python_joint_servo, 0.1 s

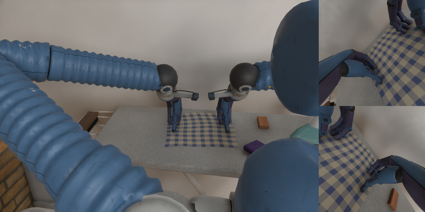R joints 113 18 -99 109 -114 74 -99, 669 145 895, -3 -1 -100, 96 27 -3, 42, tips 15 13 144, 23 70 142, 6 70 142, -10 71 137. L joints -31 120 38 127 70 -54 70, 643 324 895, -3 -1 -100, -100 1 3, 31, tips 15 -19 144, 23 -66 142, 6 -63 142, -11 -71 137. Torso joints 227. Camera -220 185 1407, 87 20 -44, 20 -98 -3
right.servo_j([1.973, 0.311, -1.721, 1.894, -1.987, 1.285, -1.727])
right.gripper.move(0.042)
right.move_thumb(0.015, 0.013, 0.144)
right.move_index(0.023, 0.070, 0.142)
right.move_middle(0.006, 0.070, 0.142)
right.move_ring(-0.010, 0.071, 0.137)
left.servo_j([-0.542, 2.092, 0.664, 2.215, 1.223, -0.946, 1.214])
left.gripper.move(0.031)
left.move_thumb(0.015, -0.019, 0.144)
left.move_index(0.023, -0.066, 0.142)
left.move_middle(0.006, -0.063, 0.142)
left.move_ring(-0.011, -0.071, 0.137)
torso.move(0.227)

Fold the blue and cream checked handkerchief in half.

right.servo_j([1.971, 0.310, -1.724, 1.894, -1.990, 1.285, -1.724])
right.gripper.move(0.044)
right.move_thumb(0.016, 0.013, 0.144)
right.move_index(0.024, 0.072, 0.142)
left.servo_j([-0.546, 2.093, 0.662, 2.215, 1.221, -0.945, 1.215])
left.gripper.move(0.007)
left.move_thumb(0.017, -0.033, 0.143)
left.move_index(0.024, -0.058, 0.143)
left.move_middle(0.006, -0.054, 0.143)
